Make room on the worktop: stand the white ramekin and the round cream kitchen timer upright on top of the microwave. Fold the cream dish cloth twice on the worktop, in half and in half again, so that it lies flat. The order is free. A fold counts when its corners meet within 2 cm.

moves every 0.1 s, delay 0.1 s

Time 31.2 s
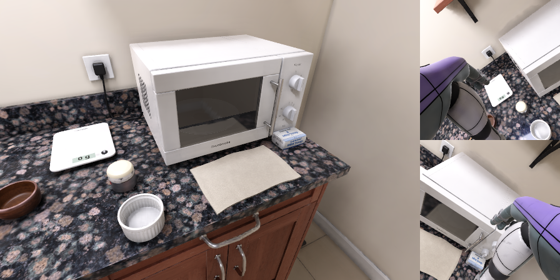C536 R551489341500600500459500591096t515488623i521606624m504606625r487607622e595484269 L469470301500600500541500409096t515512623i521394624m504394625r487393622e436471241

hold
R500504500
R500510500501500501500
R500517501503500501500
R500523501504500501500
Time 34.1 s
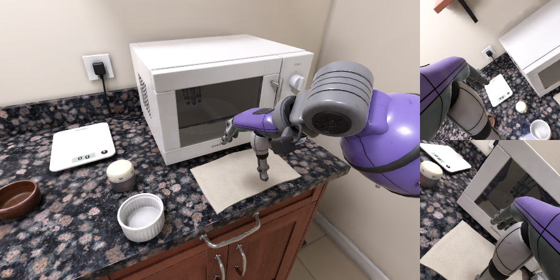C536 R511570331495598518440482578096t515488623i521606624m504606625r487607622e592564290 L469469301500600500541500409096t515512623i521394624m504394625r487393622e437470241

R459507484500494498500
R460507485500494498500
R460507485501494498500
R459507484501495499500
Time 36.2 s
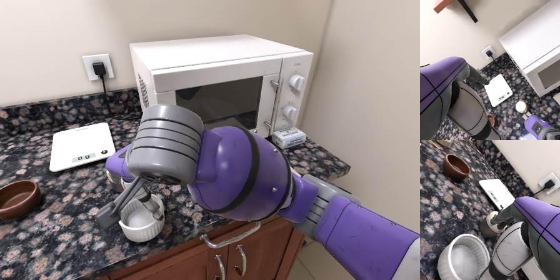C536 R464578315499598519425486565096t515488623i521606624m504606625r487607622e545575303 L469469301500600500541500409096t515512623i521394624m504394625r487393622e437470241

R499506500
R499506500
R499506500
R499506500
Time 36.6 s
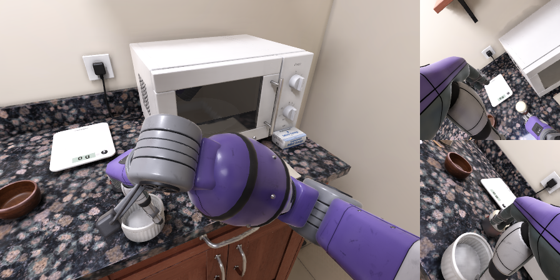C536 R464580315499598519425486565096t515488623i521606624m504606625r487607622e545576303 L469469301500600500541500409096t515512623i521394624m504394625r487393622e437470241

R500506500
R500506500
R500506500
R500506500
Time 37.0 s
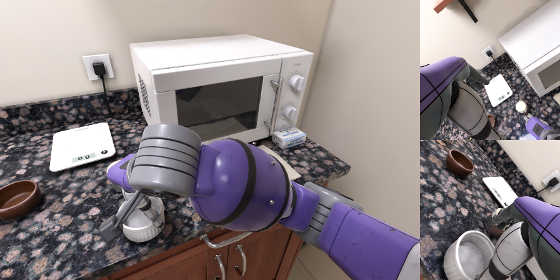C536 R463582315499598520425486565096t515488623i521606624m504606625r487607622e546577302 L469469301500600500541500409096t515512623i521394624m504394625r487393622e437470241

R500506500
R500506500
R500506501
R500506501
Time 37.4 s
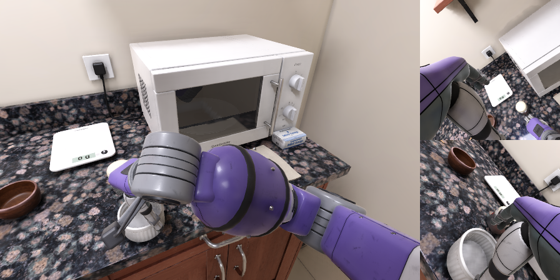C536 R463585315499598519425486565096t515488623i521606624m504606625r487607622e547579301 L469469301500600500541500409096t515512623i521394624m504394625r487393622e437470241

R500506500
R500506500
R500505500
R500505500
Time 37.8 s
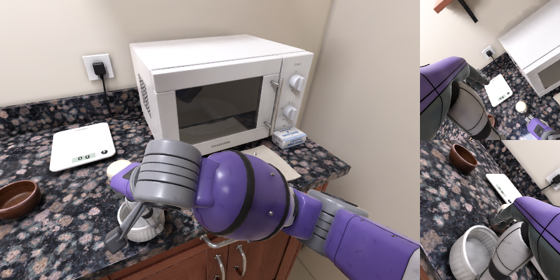C536 R463588315499598519425486565096t515488623i521606624m504606625r487607622e548580300 L469469301500600500541500409096t515512623i521394624m504394625r487393622e437470241

R500505500
R500505500
R500506501
R500506501
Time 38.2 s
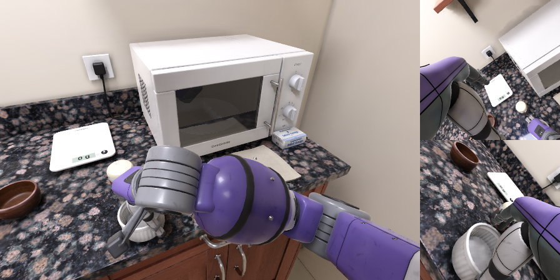C536 R463590315499598520425486565096t515488623i521606624m504606625r487607622e549581299 L469469301500600500541500409096t515512623i521394624m504394625r487393622e437470241

R500506500
R500506500
R500506500
R500506500
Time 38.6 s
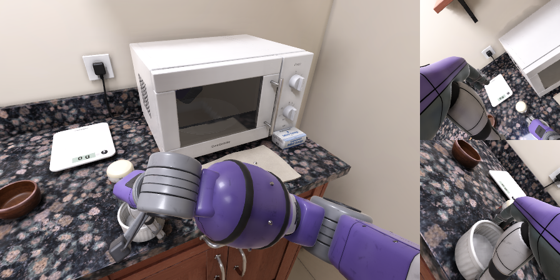C536 R463592315499598519425486565096t515488623i521606624m504606625r487607622e550581298 L469469301500600500541500409096t515512623i521394624m504394625r487393622e437470241

R500506499
R500505499500500500500
hold
Ri500498501
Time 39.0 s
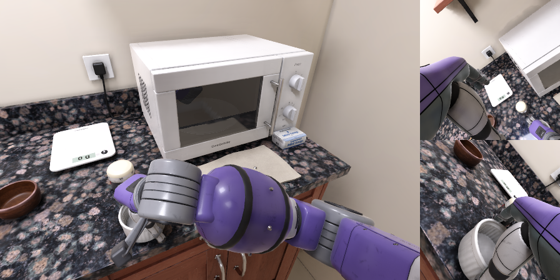C536 R463595315498598520425486565096t515488623i521607624m504606625r487607622e550583297 L469469301500600500541500409096t515512623i521394624m504394625r487393622e437470241

hold
Rt500502501m500498500r500498500
Rt500507501i500499500m500492500r500492500
Rt500512501m500488500r500488500
Rt500505501i500496501m500495500r500494500
Rt500509503i500489503m500501500
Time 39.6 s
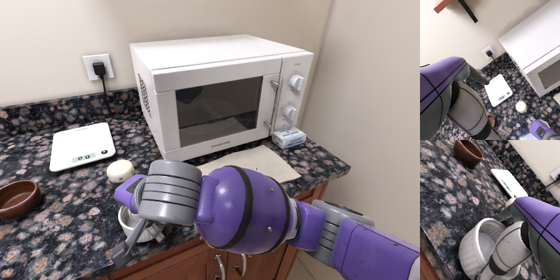C536 R463595315498598520425486565096t515491623i521608623m504600625r487597622e550582297 L469469300500600500541500409096t515512623i521394624m504394625r487393622e437470241

Rt500518505i499483505m500498501r500498500
Rt500525504i499481505m500494501r500497500
Rt500520503i499482504m500495501r500497500
Rt500517501i499479504m500495500
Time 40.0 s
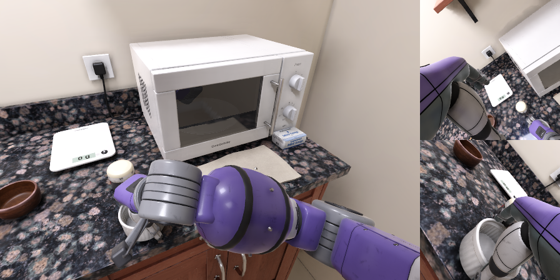C536 R463594315498598520425485565088t515499626i521605624m504599626r487596622e550582297 L469469300500600500541500409096t515512623i521394624m504394625r487393622e437470241

Ri499481504
hold
Ri499482503
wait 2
R501498500
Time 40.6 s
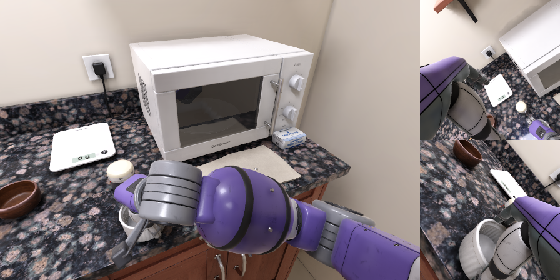C536 R463594315498598520425485565084t515500626i521600626m504597626r487595622e550583297 L469469301500600500541500409096t515512623i521394624m504394625r487393622e437470241

R501494499t501517502i499485503
R500489500
R499487500i499486502m500498500r500502500
R499486500
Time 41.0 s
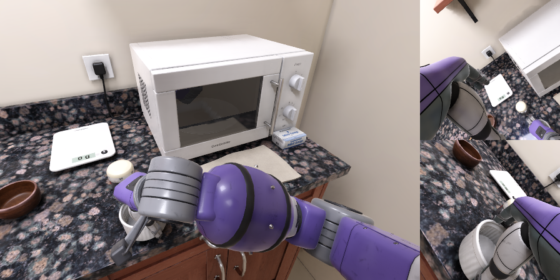C536 R463592315498598520425486565085t515499626i521601626m504597626r487595622e549581299 L469469300500600500541500409096t515512623i521394624m504394625r487393622e437470241

R500486500t501519501i499486502m501495500r501496500
R500488500499500500500
R500490500
R500494500t500519501m500495500r500495501
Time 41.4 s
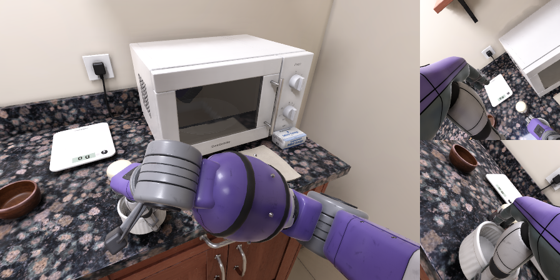C536 R463587315498598519425486565083t515499626i521597626m504597626r487596621e547580300 L469469300500600500541500409096t515512623i521394624m504394625r487393622e437470241

hold
hold
R502495501
R504490502501501500500
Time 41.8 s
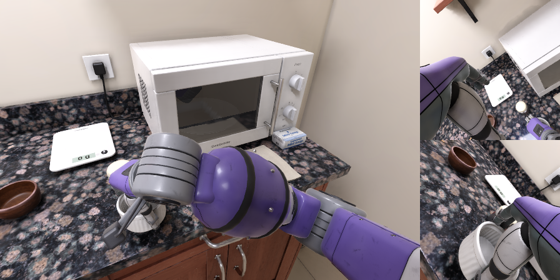C536 R463586315498598519425486565083t516499626i521596626m504596626r487595622e547579300 L469469301500600500541500409096t515512623i521394624m504394625r487393622e437470241

R506486503t499520501i499490501r501497500e501491506
R507483504501502500500
R509478506501502500500
R510476507502502500500
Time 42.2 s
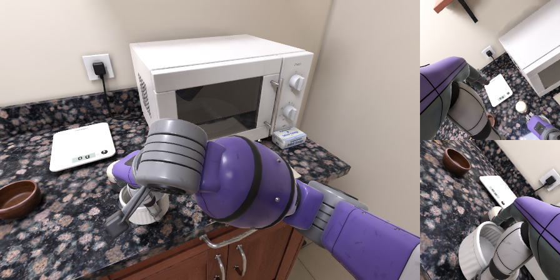C536 R466579316499598520427485566082t515499626i521596626m504596626r487595622e547575303 L469469301500600500541500409096t515512623i521394624m504394625r487393622e437470241

R513470509502503500500
R515467510501503501500e504481510
R517465512501503501500e511471513
R518467513501504500500e517464515
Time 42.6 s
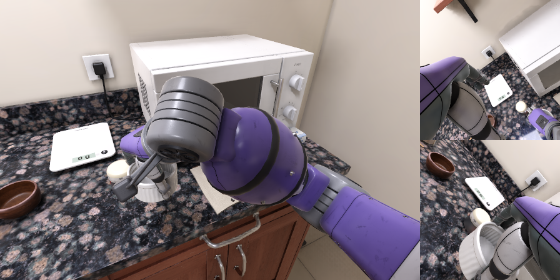C536 R472566320498597522429483569082t515499626i521596626m504597626r487595622e550566308 L469469300500600500541500409096t515512623i521394624m504394625r487393622e436470241

R518467514501504499500e520460514
R520466514501504500500e523458511
R521465515501503500500e526457507
R522465517500503500500t498519501r501496500e527457503
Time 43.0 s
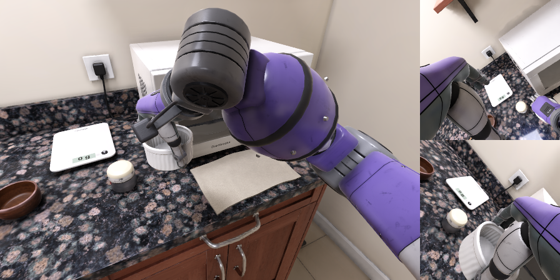C536 R480553326500597524433482572082t515499626i521596626m504597626r487595622e559549312 L469470301500600500541500409096t515512623i521394624m504394625r487393622e436471241

R521466519500504500500
R522468520500504500500e515478499
R522470520500504500500
R523470521501504500500
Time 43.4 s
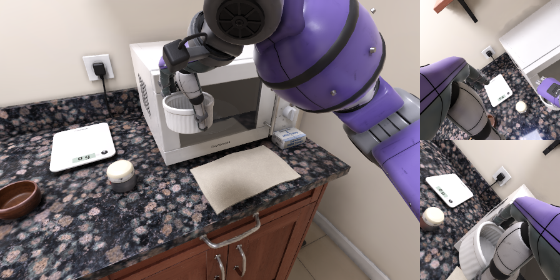C536 R490538335502597524437482576082t515499626i521595626m504596626r487595622e566538312 L469470301500600500541500409096t515512623i521394624m504394625r487393622e436471241

R521472520501504500500
R520475520500504500500
R518478523500504500500
R517480527501505500500
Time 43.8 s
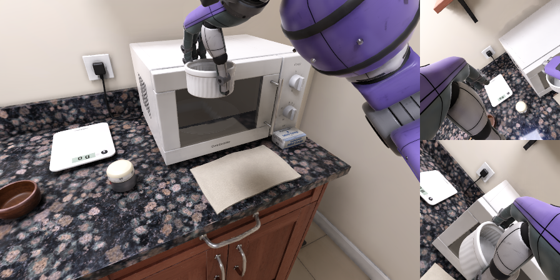C536 R498528342503597524441482579082t515499626i521595626m504596626r487595622e569533311 L469469300500600500541500409096t515512623i521394624m504394625r487393622e437470241

R515481532501505500500
R513481536501505499500
R510485539500505499500i499492501r501495501
R508489540500505500500
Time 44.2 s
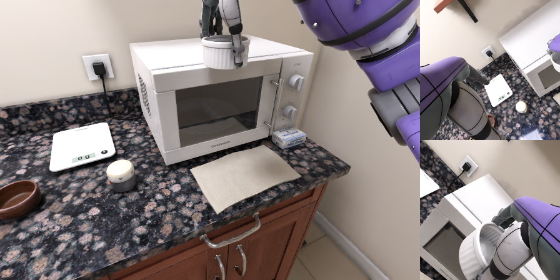C536 R505519356505597524447482583082t514499626i521595626m504596626r487595622e568529311 L469469301500600500541500409096t515512623i521394624m504394625r487393622e437470241

R504495540
R501499539
R499502539
R498504537
